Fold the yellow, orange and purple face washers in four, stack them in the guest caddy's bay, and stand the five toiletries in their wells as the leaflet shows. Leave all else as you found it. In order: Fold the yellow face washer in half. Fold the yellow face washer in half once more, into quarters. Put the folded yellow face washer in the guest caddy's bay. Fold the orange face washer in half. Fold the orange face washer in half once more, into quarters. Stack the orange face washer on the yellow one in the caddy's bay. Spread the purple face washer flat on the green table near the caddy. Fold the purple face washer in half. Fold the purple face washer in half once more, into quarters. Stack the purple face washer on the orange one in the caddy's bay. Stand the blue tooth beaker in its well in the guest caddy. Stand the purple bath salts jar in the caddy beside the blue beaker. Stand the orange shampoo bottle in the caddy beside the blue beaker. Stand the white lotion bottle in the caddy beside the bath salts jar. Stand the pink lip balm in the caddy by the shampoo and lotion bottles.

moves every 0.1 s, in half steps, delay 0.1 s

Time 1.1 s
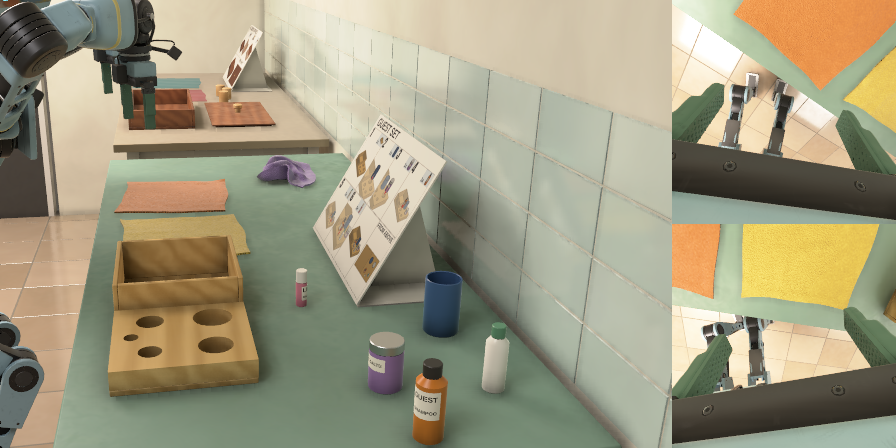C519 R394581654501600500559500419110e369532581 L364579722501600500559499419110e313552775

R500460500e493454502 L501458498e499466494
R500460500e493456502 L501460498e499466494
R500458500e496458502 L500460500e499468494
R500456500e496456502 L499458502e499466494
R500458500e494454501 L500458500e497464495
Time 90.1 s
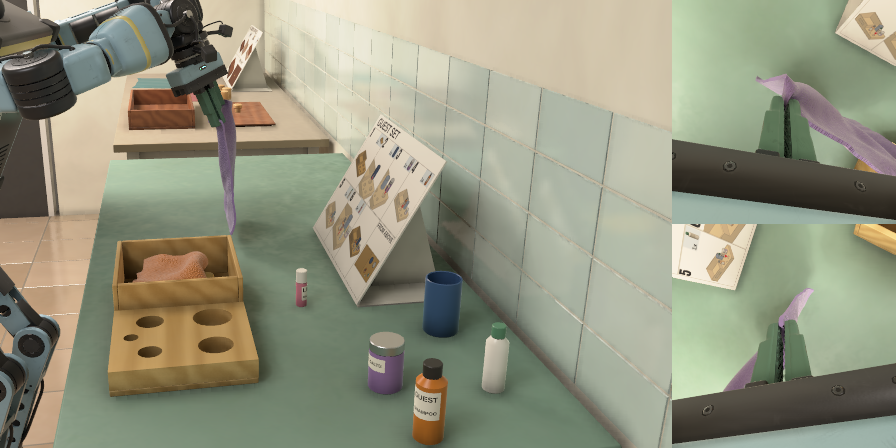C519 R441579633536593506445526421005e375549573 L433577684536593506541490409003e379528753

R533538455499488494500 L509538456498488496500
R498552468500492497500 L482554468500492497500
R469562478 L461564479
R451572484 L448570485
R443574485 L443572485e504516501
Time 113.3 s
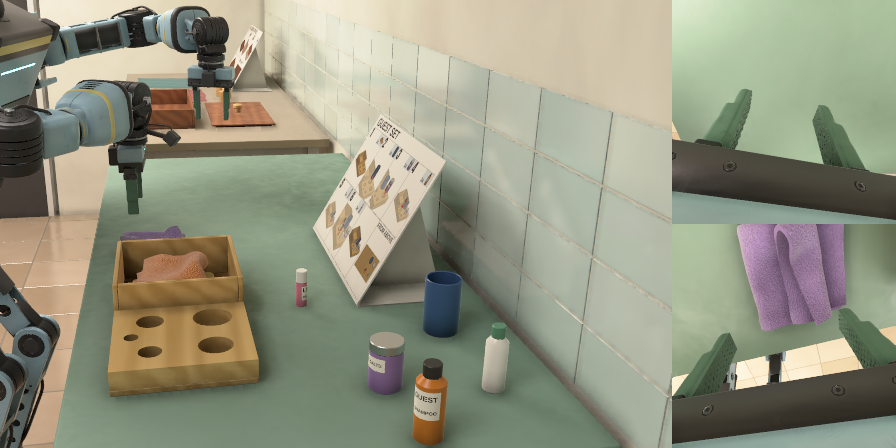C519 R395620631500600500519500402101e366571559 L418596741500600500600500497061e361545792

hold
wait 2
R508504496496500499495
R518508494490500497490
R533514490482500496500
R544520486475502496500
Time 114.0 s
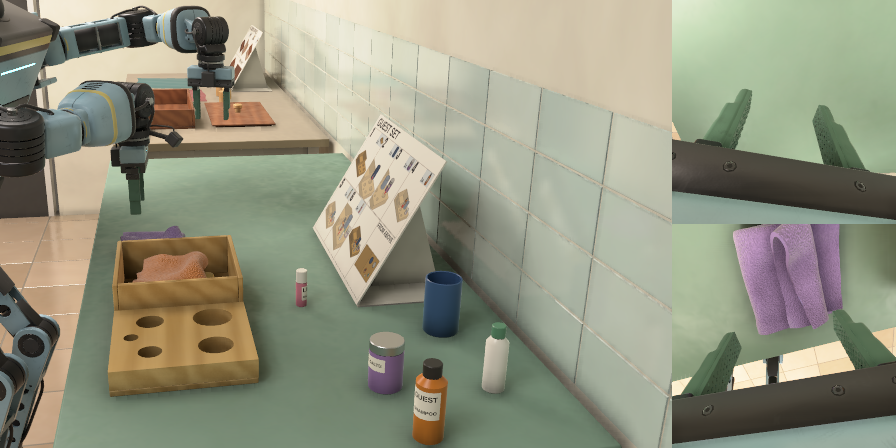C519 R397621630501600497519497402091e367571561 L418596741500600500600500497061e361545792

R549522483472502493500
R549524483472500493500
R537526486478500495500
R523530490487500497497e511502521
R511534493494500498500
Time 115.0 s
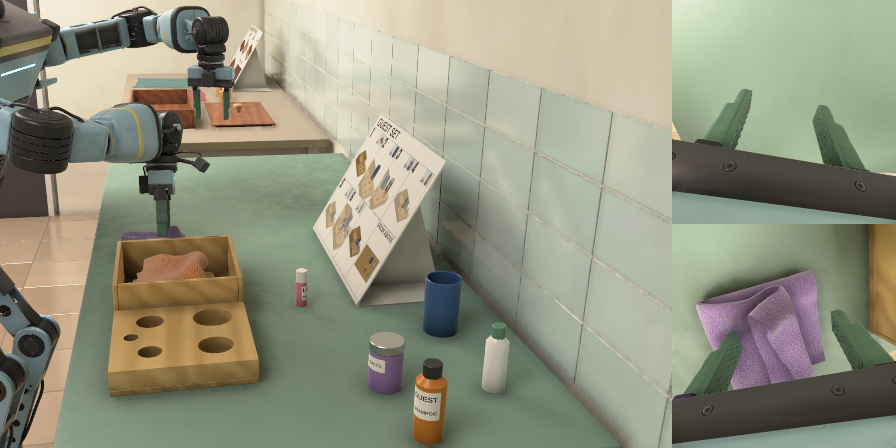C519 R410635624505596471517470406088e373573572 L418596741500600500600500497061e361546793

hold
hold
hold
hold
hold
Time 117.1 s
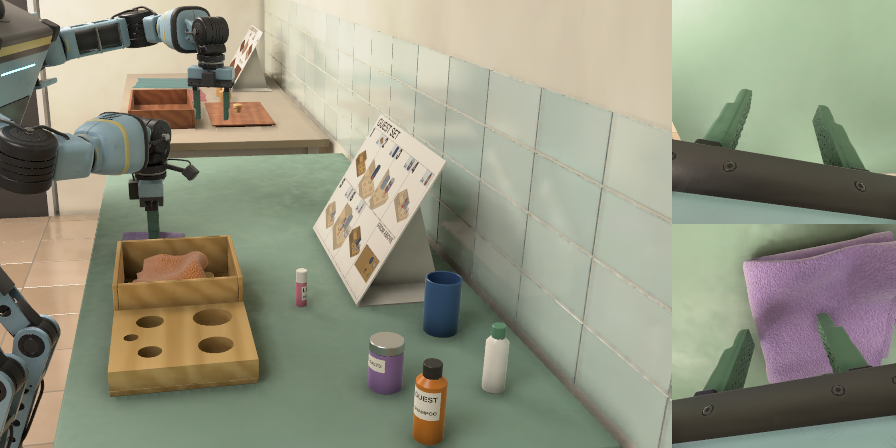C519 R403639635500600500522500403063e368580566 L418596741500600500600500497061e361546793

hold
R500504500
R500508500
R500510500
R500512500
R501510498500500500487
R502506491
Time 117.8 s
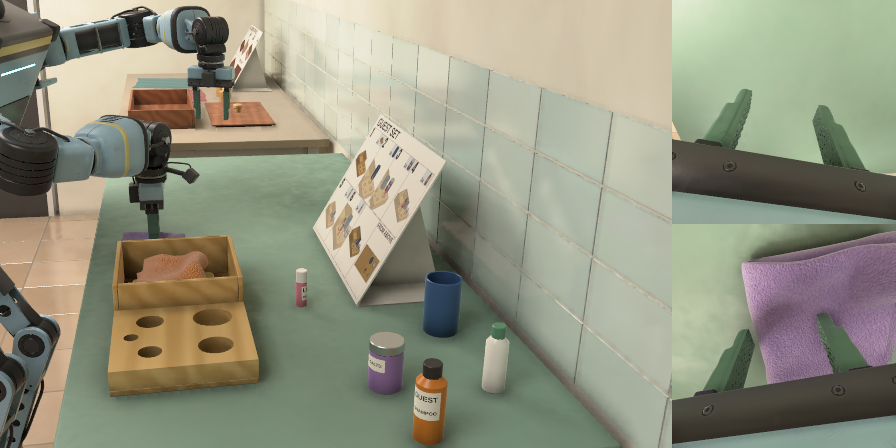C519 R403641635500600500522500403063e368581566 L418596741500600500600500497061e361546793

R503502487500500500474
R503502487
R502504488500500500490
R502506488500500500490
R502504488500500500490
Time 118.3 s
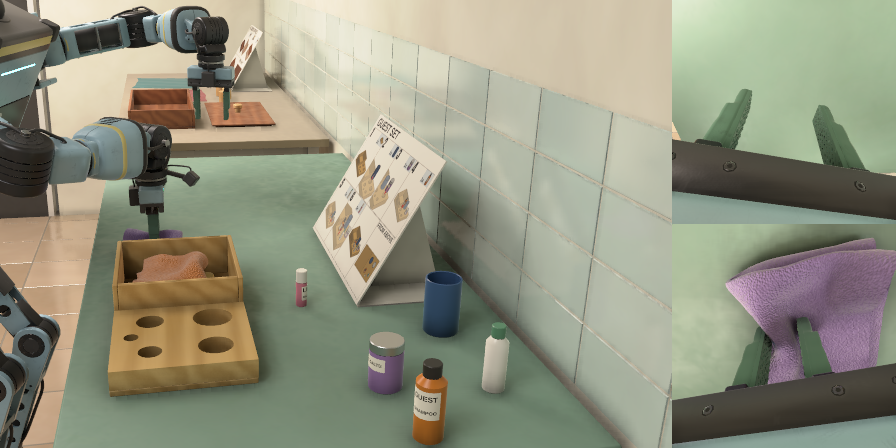C519 R403641632500600500522500402026e367581564 L418596741500600500600500497061e361546793

R503504490500500500490
R501506493499500502491
R499506494499500502492
R498506496500500500494
R498506496500500500494
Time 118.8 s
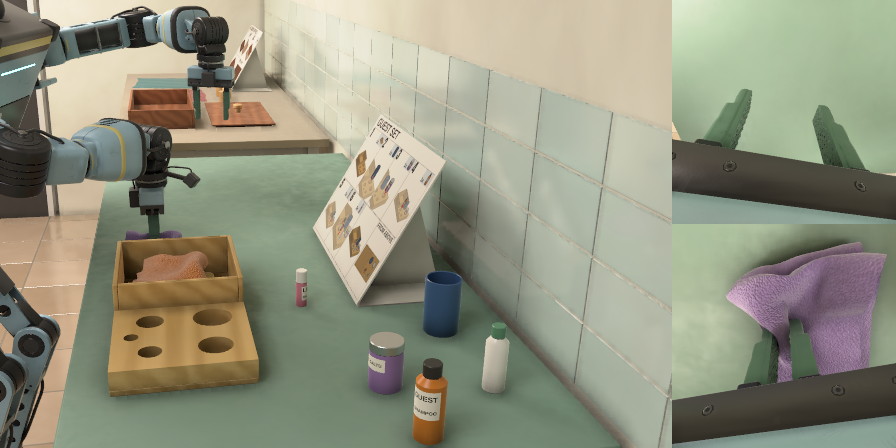C519 R404642630500600500522500403013e366580563 L418596742500600500600500497061e361546793

R500506497500500503494
R498506499
hold
R501498498500500500500
R501488496
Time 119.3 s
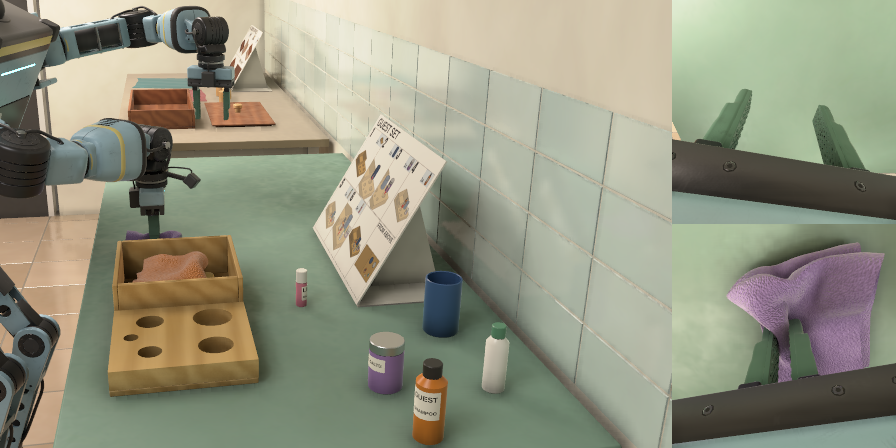C519 R404641630500600500522500402012e366580563 L418596742500600500600500497061e361546793

R501476493
R502448488
R505420484
R508408481
R510404477
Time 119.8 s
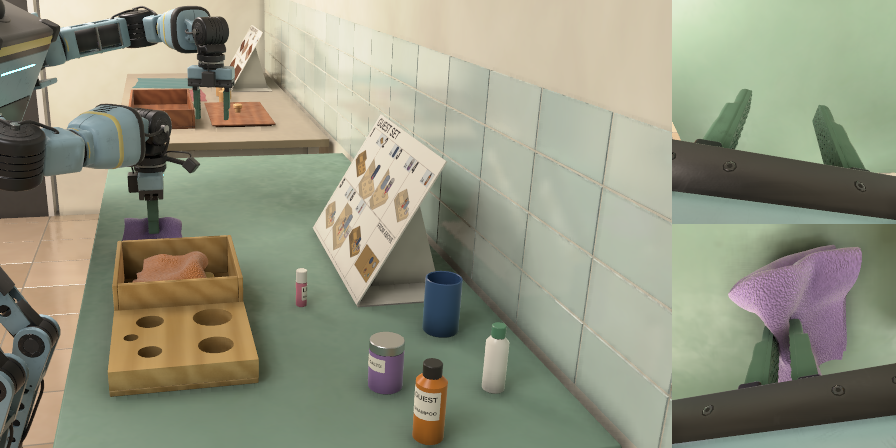C519 R405630627500600501522501402012e366576560 L418596741500600500600500497061e361546793

R512404472e500448484
R512406466e497448485
R513408462e494454485
R516412457e494458488
R520426449e490460484
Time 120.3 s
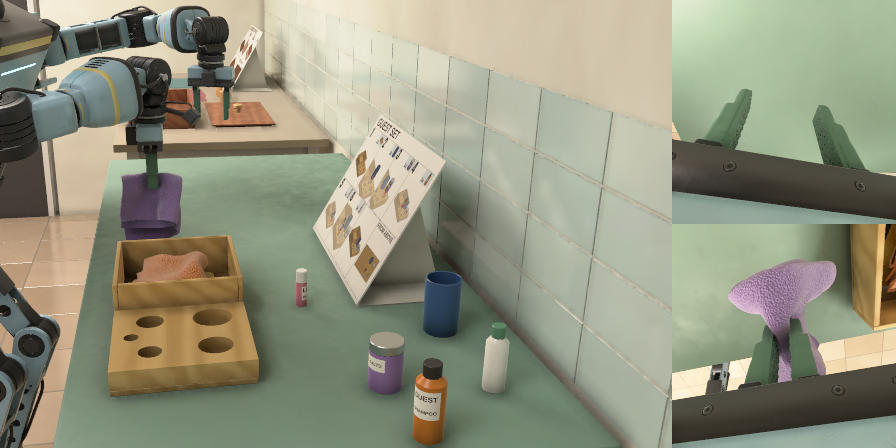C519 R408604619500600501522501402012e365563556 L418596742500600500600500497061e361545793

R524440440e483454479
R528464426e475464470
R533486414e476484473
R536496409
R538498407498498499500
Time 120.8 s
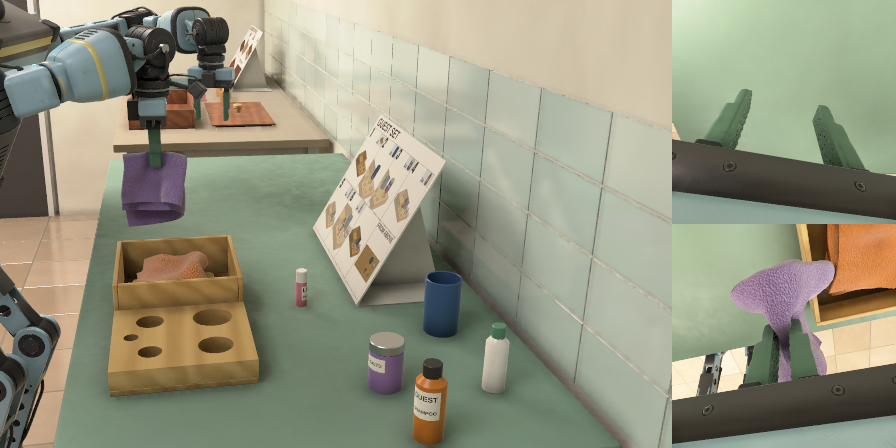C519 R415591600499600500522501402012e359554549 L418596742499600500600501497061e361546793

R536504406 L500504500
R536500406
R536500406
R536500406
R535500411e500490500
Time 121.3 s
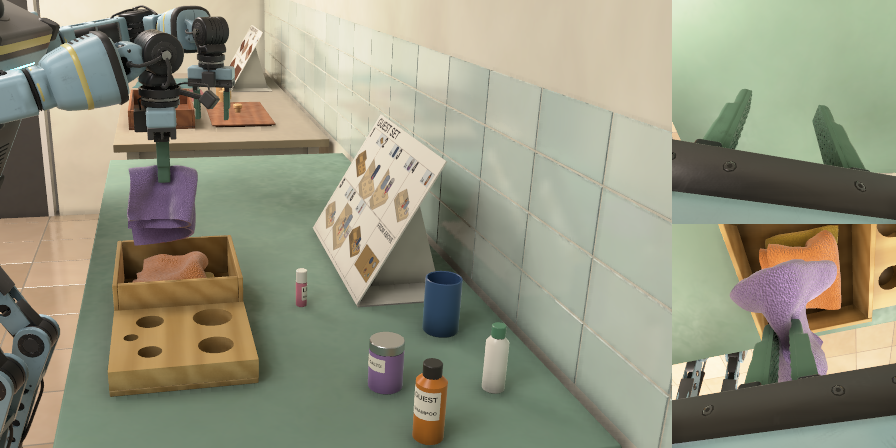C519 R424591574500600500523500403012e355554546 L418596741500600500600500497061e361545792

R532502418e505488504
R524500437
R517498460
R509500482
hold
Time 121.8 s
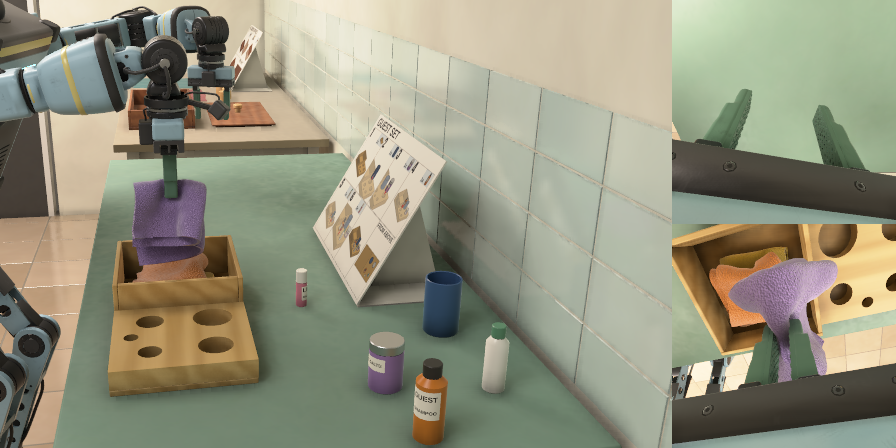C519 R431591555500600500523500403012e356552547 L418596741500600500600500497061e361546792

hold
hold
hold
R500514503
R499530507
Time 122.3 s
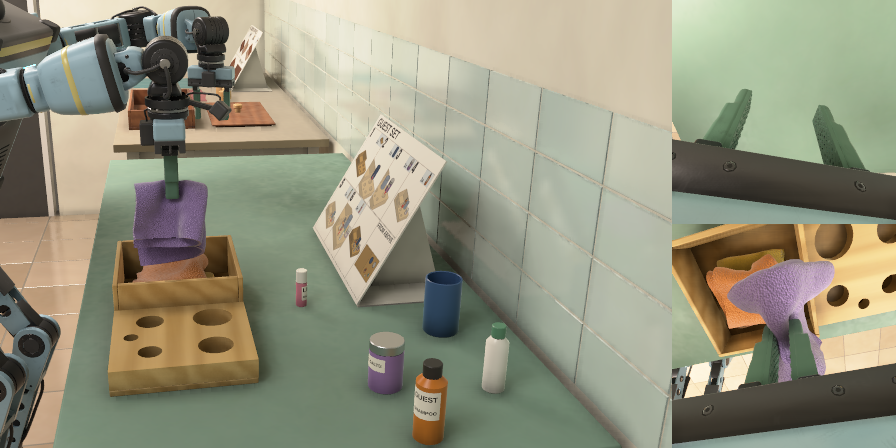C519 R432591554500600500523500403012e357552547 L418596741500600500600500497061e361546792

R497550513
R495562522496500499500
R494566531492500497500
R493562535490500497500
R490558538488500498500
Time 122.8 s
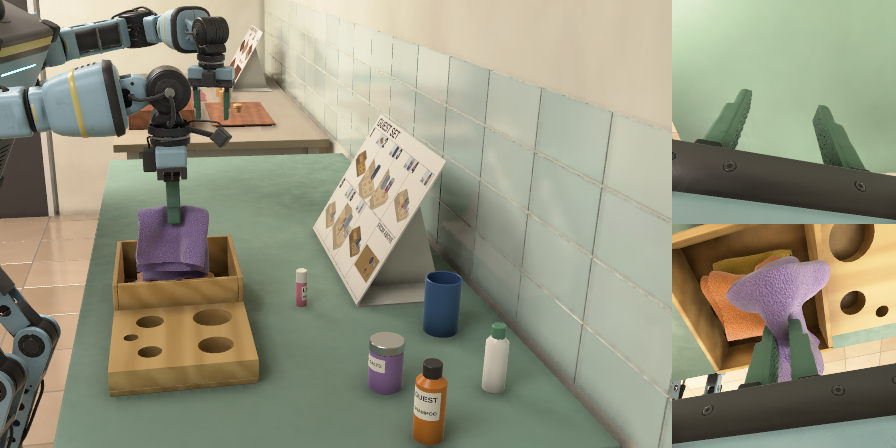C519 R431605559501600497523497403012e355558545 L418596741500600500600500497061e361546792

R491554541487500497500e500514503
R490550538488500496500
R490546535488500496500
R492540529488500498500
R496532525491500498500
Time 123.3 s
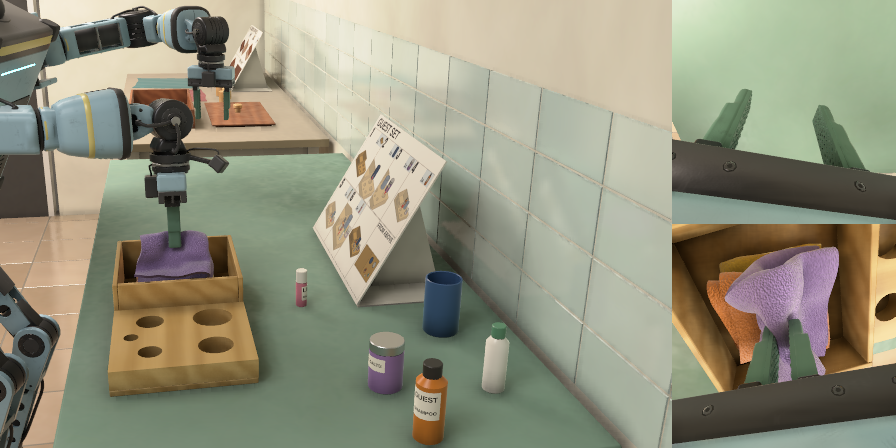C519 R428619569504599486523486404012e356563546 L418596741500600500600500497061e361546792

R498522516493500499500
R497514508494500498500
R498508503
hold
R500500500
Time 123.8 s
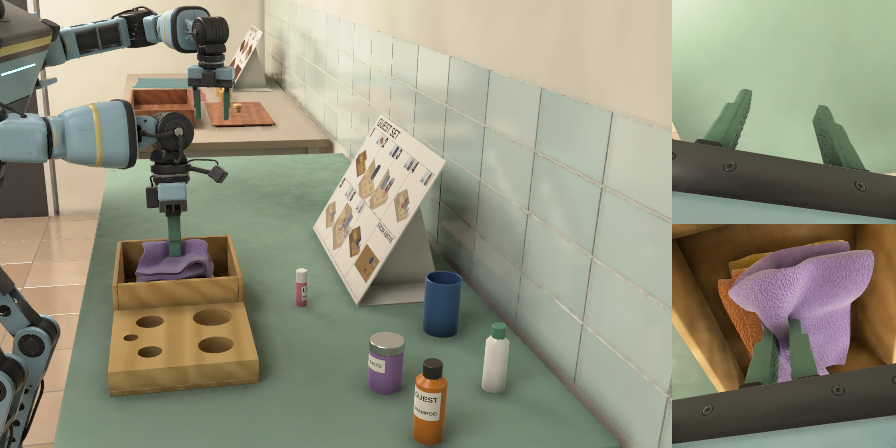C519 R427625574505598481523480405012e357566548 L418596741500600500600500497061e361546792

hold
R500500500499500502510
R500500500499500502507
R500500500500500500516
R501498498
R500496500500500500518
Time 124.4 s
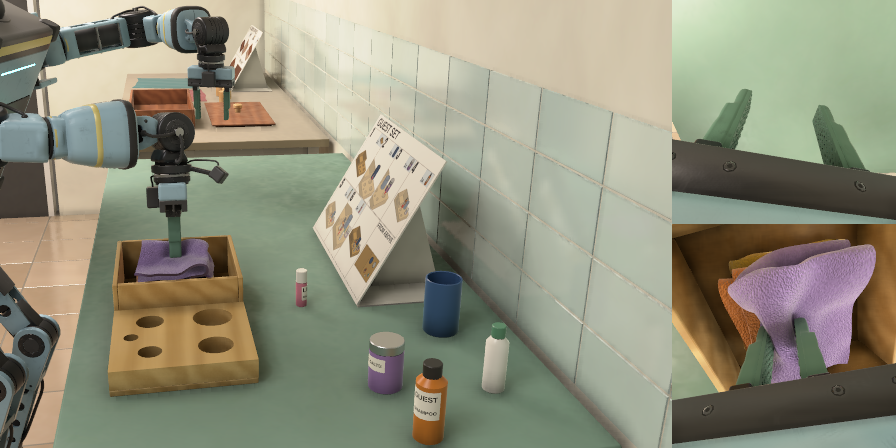C519 R427625574504598481523480405022e357566548 L418596741500600500600500497061e361546792

R500486500
R500472500
R501454496507500501500
R502442491515502504500
R501448473523508506500
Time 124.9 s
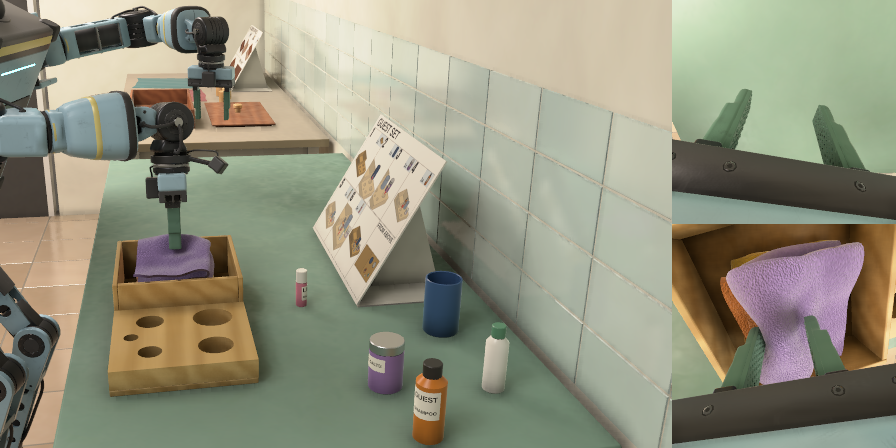C519 R427619573504598483523482404040e357564547 L418596741500600500600500497061e361546792

R499464453526514505500
R494480427518524504500e477486477
R492492410509534502500
R490496403503540500500
R488500399500540500530
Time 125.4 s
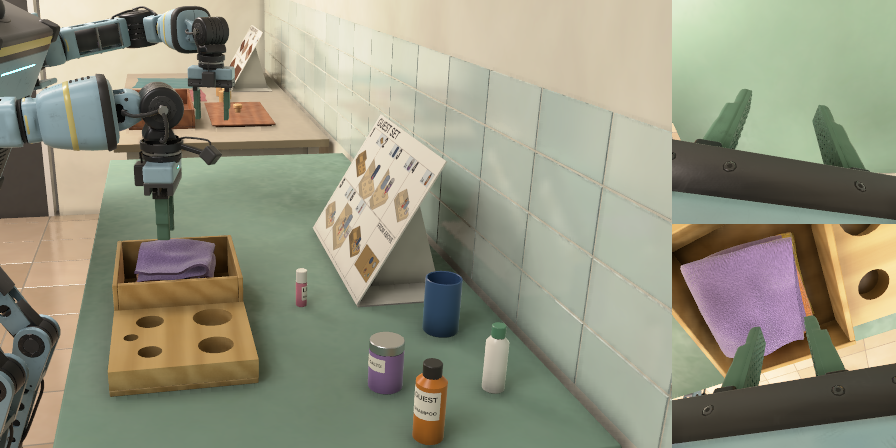C519 R426610558499600500505500400040e351560542 L418596741500600500600500497061e361546792

R488504396500540500500
R491508399500540500540
R490514406500538500533
R491522414499534502500
R494520434497526500500
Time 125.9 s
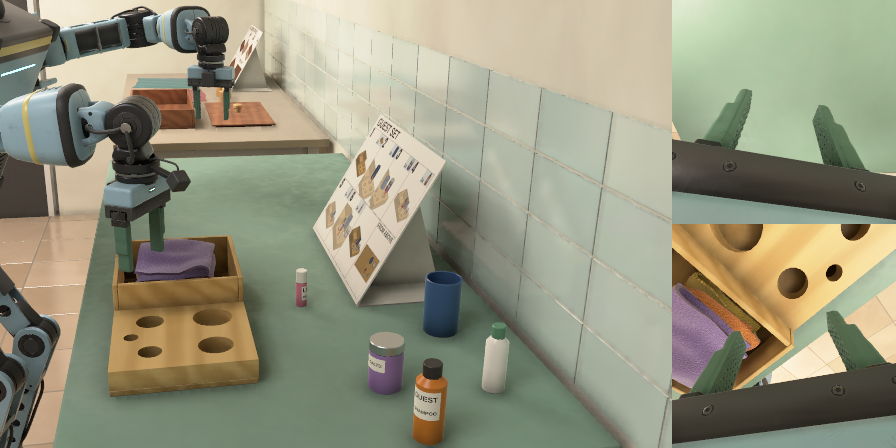C519 R423611531499600501467500405087e347561539 L418596741500600500600500497061e361546792

R497514459498516499500e504496501
R499508482
R499502494
hold
hold
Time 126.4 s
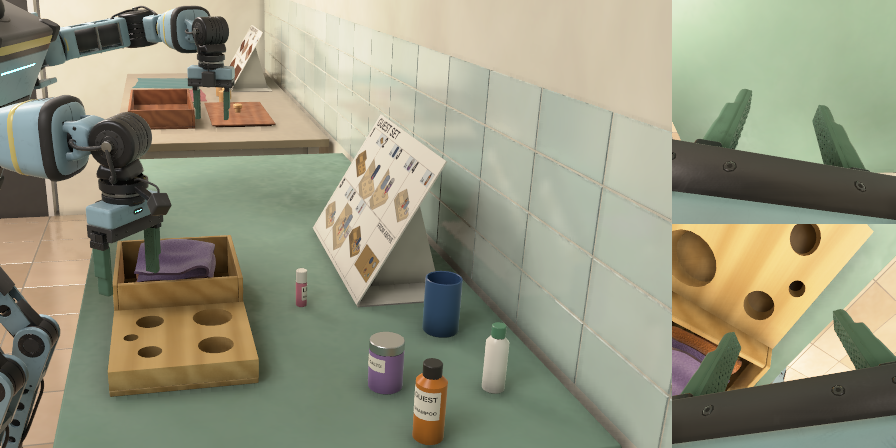C519 R422615520499600500455500411091e347561539 L418596741500600500600500497061e361546792

hold
B501497502
B502492507
B503487512
B504482516
B506477519
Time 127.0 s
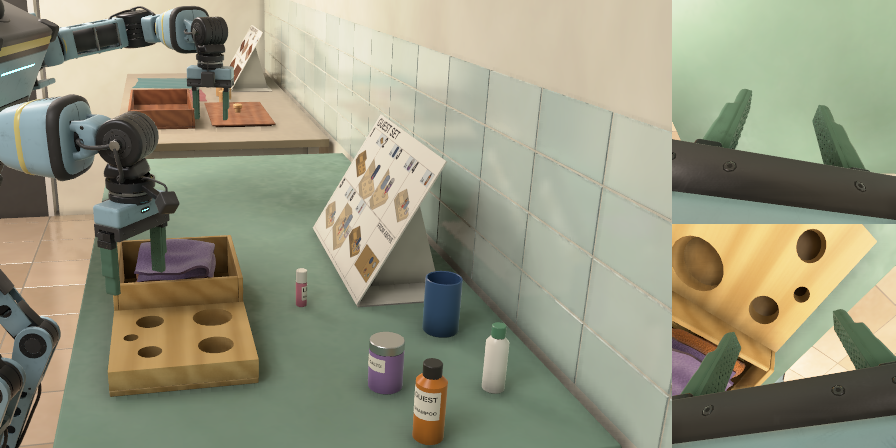C519 R425615520499600500457500410091e351561537 L418596741500600500600500499061e359546791

B507473523
B508470526
B508468529
B509466530
B509465531
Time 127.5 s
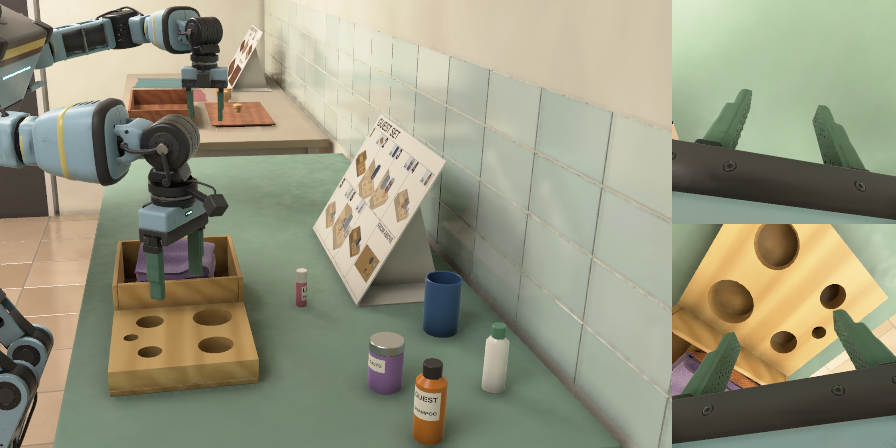C519 R442615518499600500465500406091e366561529 L414596737500600500600500508061e352546782

B510465532
B510465531
B509466529
B508468528
B507472525
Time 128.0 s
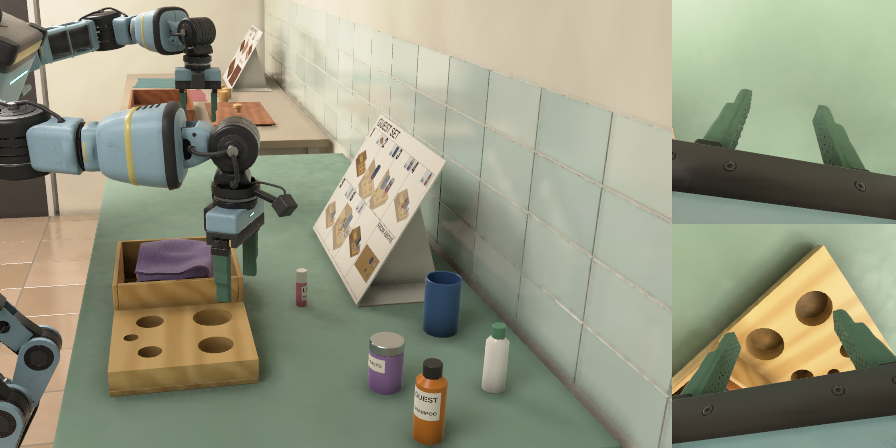C519 R465615518499600500477500403091e388561520 L411596733500600500598500520061e344546770

B506475522
B505479518
B504484515
B503489510
B502494505
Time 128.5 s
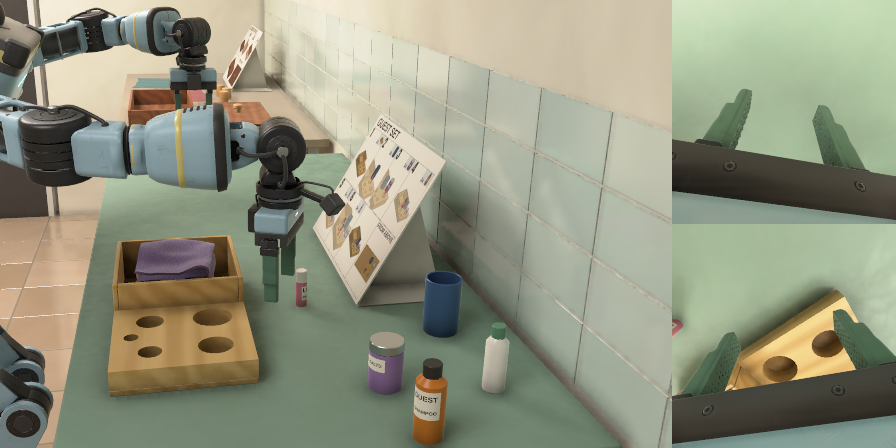C519 R479615520499600500484500401091e402561515 L409596729500600500596500528061e339546761

B500497502
B499496504
B499490509
B499484514
B499479518
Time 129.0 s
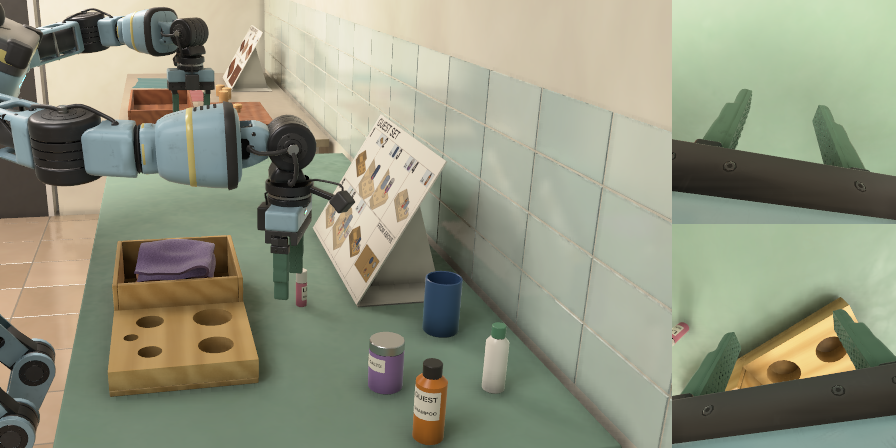C519 R482614521500600500487500401091e406561514 L407596729500600500595500530061e337546758

B498475521
B498471525
B498468528
B498466529
B498465530
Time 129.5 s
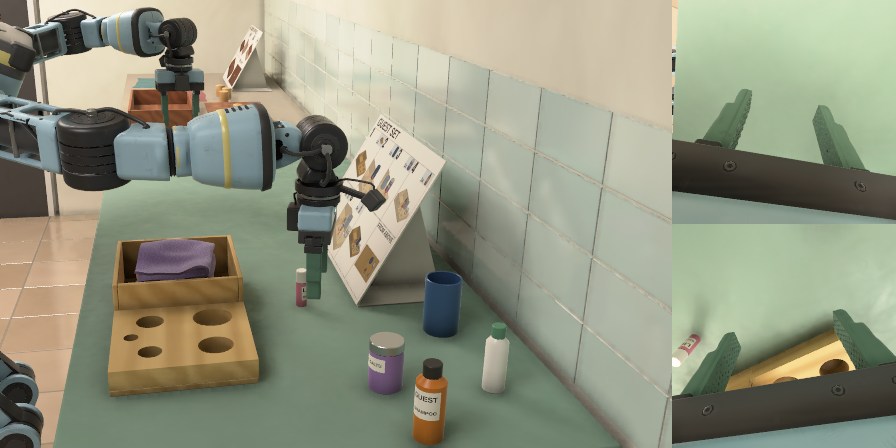C519 R494615523500600500495500400091e418561510 L401596723500600500592500538061e328546747

B498464531
B498464531
B498465530
B498467528
B498470526
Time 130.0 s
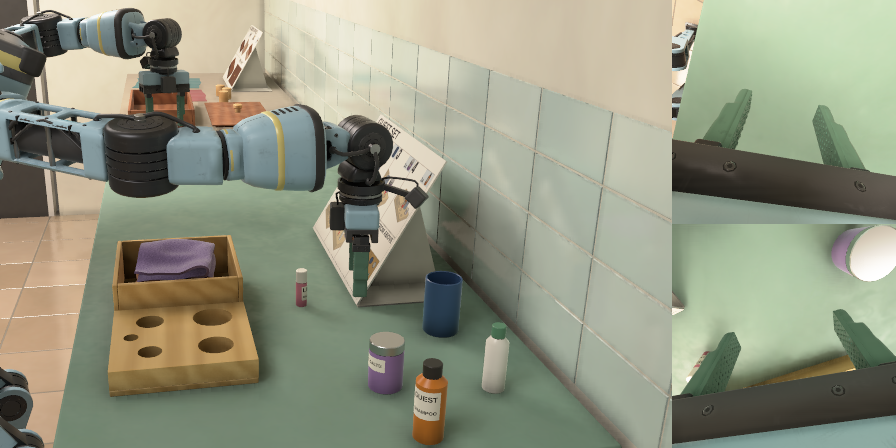C519 R509615526499600500507500400091e435561505 L393596715500600500587500549061e318546730

B499474523
B499478520
B499482516
B499487511
B499493506
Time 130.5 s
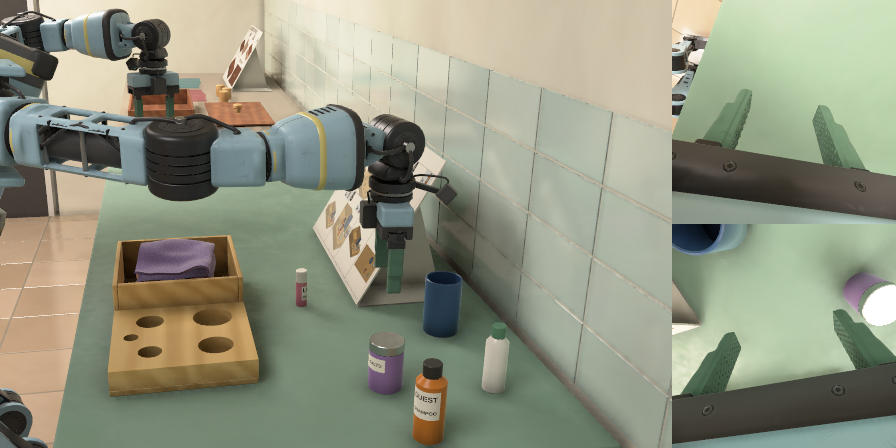C519 R520615530499600500515500401091e448561503 L389596708500600500583500556061e313546717

B499497503
B498496504
B497491508
B494485513
B492480518
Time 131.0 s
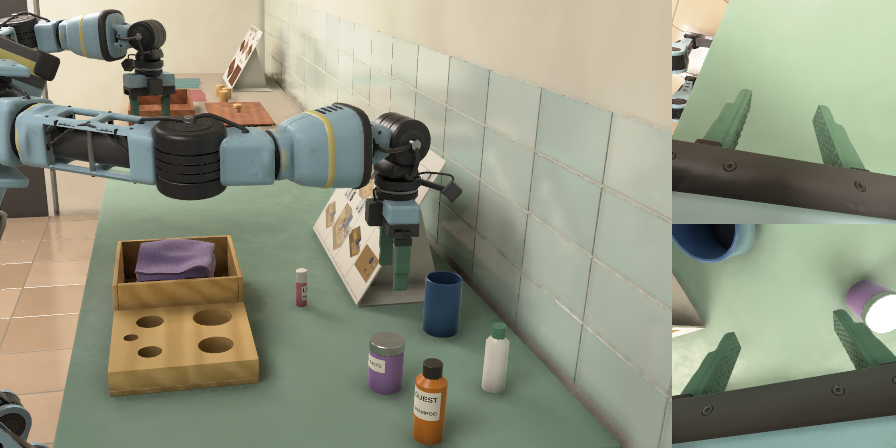C519 R522614532500600499517500402091e451561502 L387596707500600500582500558061e311546713

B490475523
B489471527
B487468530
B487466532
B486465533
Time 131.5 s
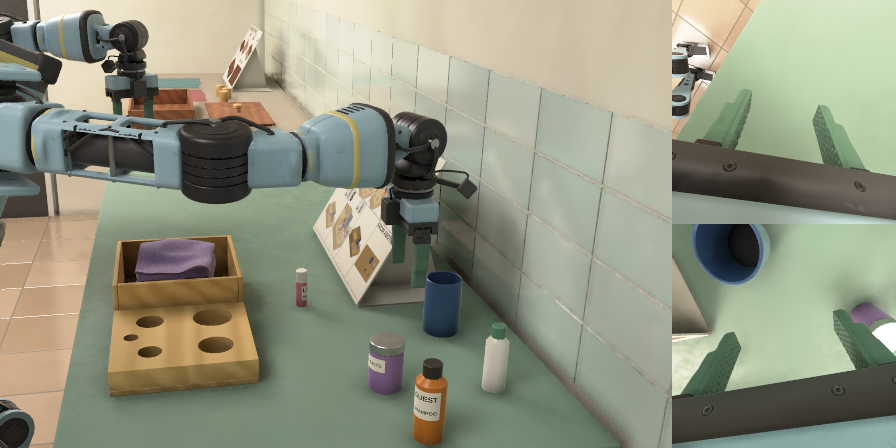C519 R528615535500600500526500404091e460561499 L378596697500600500576500565061e301546697

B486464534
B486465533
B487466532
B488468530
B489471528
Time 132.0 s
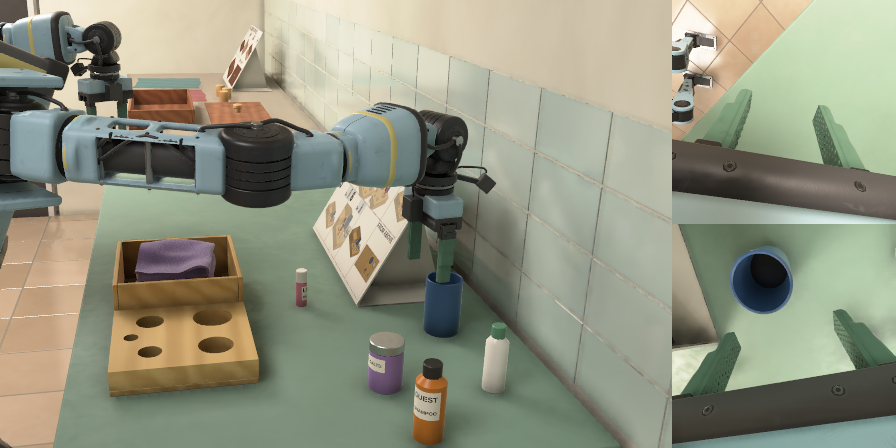C519 R537615541500600500538500408091e474561497 L367596683500600500567500574061e291546673

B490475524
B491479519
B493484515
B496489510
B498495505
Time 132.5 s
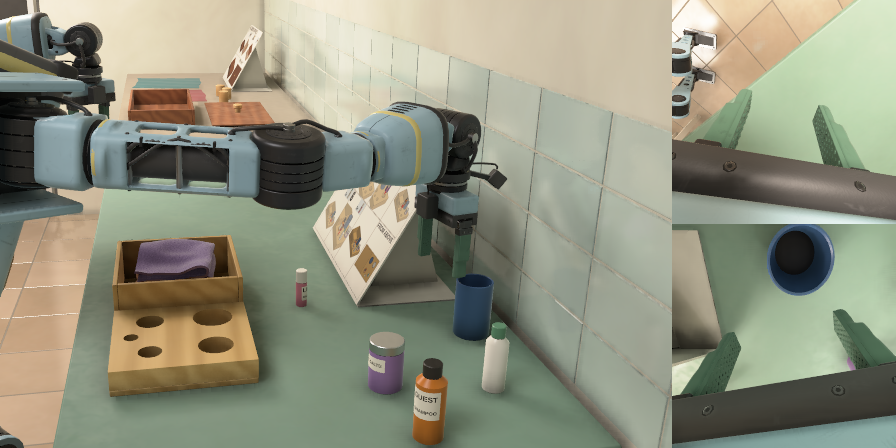C519 R542615546500600500546500411091e483561497 L361596672500600500561500579061e286546656

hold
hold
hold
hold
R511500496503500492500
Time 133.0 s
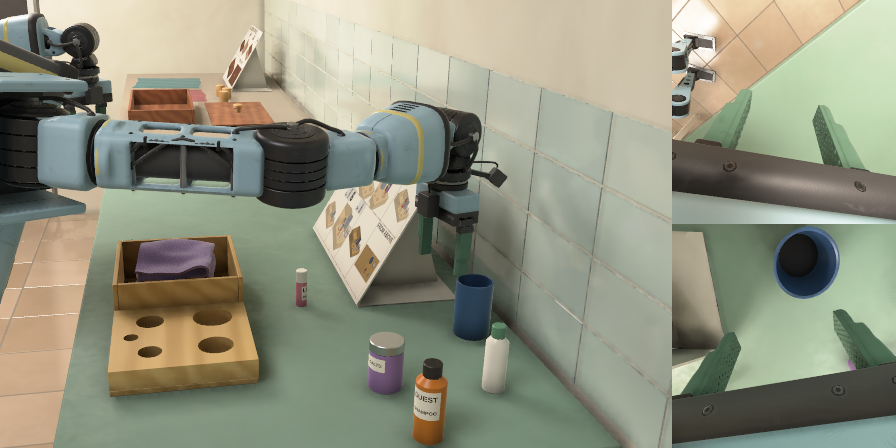C519 R542615547500600500547500412091e484561497 L360596672500600500560500580061e286546655

R522500495510500485500
R536500487514500476500
R545500485518500468500
R540498488517500472500
R528498494512500482500
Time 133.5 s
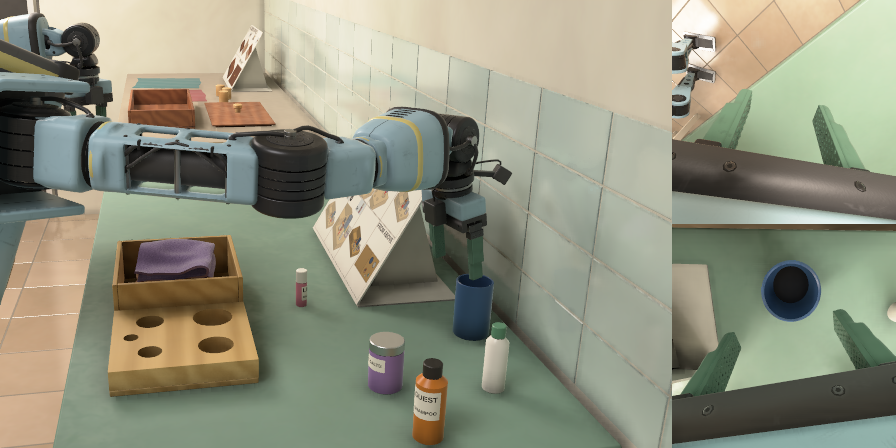C519 R550615544517598509547500412091e483562487 L360596672500600500560500580061e286546655

R515500497506500489500
hold
hold
R502514501
R506530505
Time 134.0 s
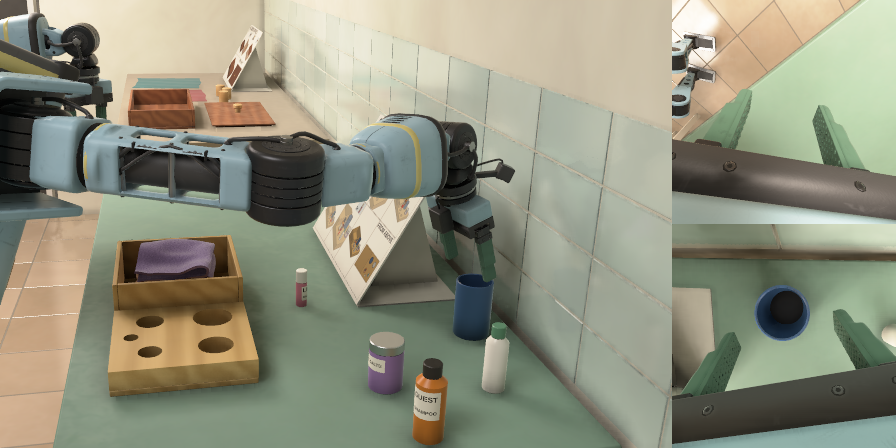C519 R554615543526595514547500412091e483562483 L360596672500600500560500580061e286546655

R509546507
R513554510
R515556510
R515554510
R511544506
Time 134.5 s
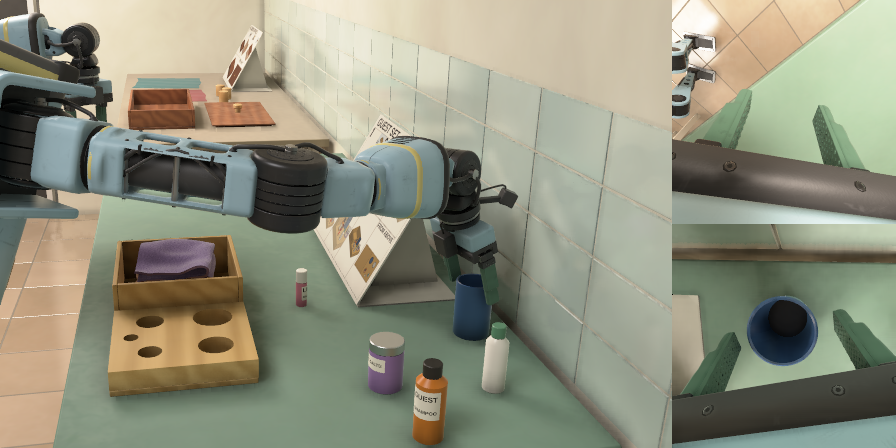C519 R556627545526596514547500412091e483567488 L360596672500600500560500580061e286546655

R508532503
R506514502
hold
hold
hold
R500500500500500500461
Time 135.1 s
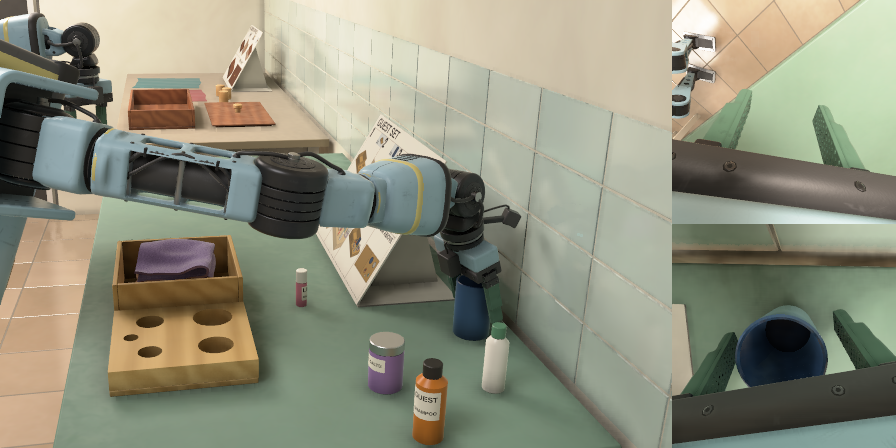C519 R558634546526595514547500412091e483570493 L360596672500600500560500580061e286546655

hold
hold
hold
hold
hold
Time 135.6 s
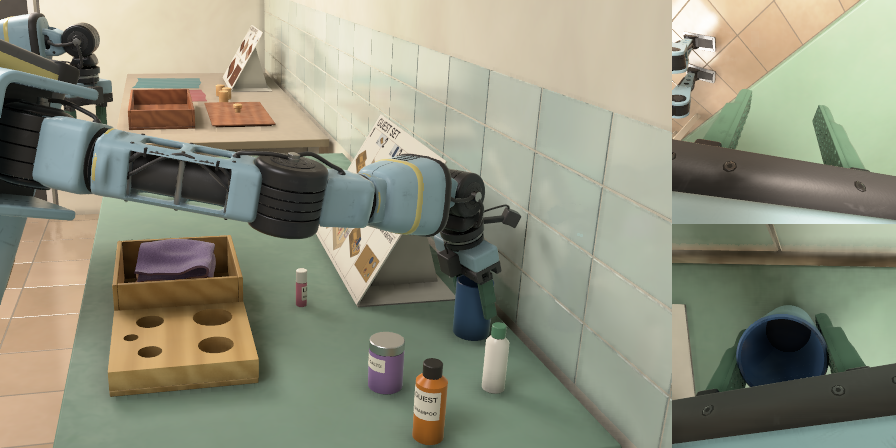C519 R558634546526595514547500412060e483570492 L360596672500600500560500580061e286546655

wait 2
R500488500500500500490
R500472500
R494448501e504472488
R488428503499496502500
R475414506499494502500
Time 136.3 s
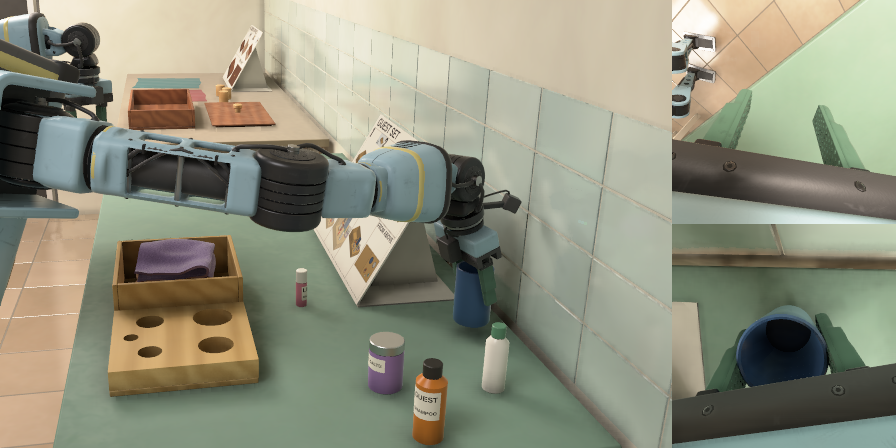C519 R558626546526595514547500412060e483567491 L360596672500600500560500580061e286545655

R467410510500492500500
R461406510500488500500
R456412511500488500500
R444428517500484500500
R431448522499480502500
